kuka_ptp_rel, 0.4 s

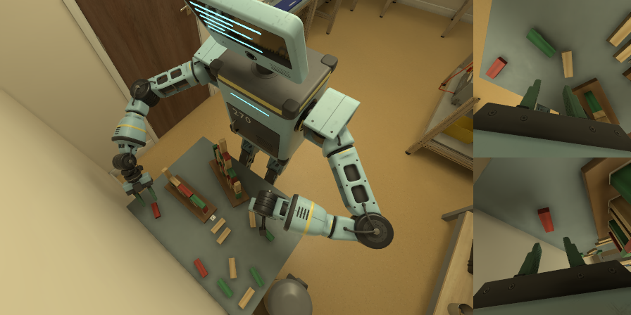R joints 82 42 -92 74 -69 45 -51, 572 -195 86, 21 57 -79, -93 36 1, 44. L joints 75 59 -85 130 -102 86 92, 291 229 111, -13 -5 -99, 35 -94 0, 44. Torso joints 507. Base. Camera 534 324 1009, -36 -34 -87, -65 76 -3

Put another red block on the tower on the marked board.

R: PTP_REL {A1 -6.01, A2 -1.63, A3 3.58, A4 -5.19, A5 4.26, A6 -2.56, A7 -8.40}
L: PTP_REL {A1 0.01, A2 -0.12, A3 -0.01, A4 -0.03, A5 0.00, A6 0.06, A7 0.09}
